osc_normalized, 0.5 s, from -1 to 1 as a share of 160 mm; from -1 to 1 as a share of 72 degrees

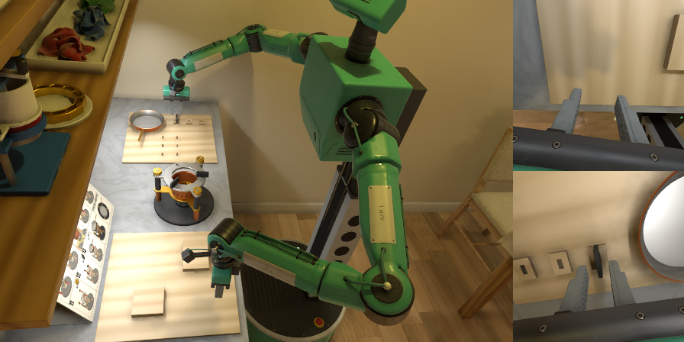R 566 -511 65, 0 0 -100, 100 2 0, 26. L 445 408 101, 0 1 -100, -17 -99 -1, 42. Base. Camera 562 965 1015, -21 -73 -65, -98 15 14

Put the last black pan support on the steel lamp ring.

[0.000, -0.006, -0.102, 0.000, 0.000, 0.000, 0.53, 0.000, 0.000, 0.000, 0.000, 0.000, 0.000, 0.24, 0.000, 0.000, 0.000]
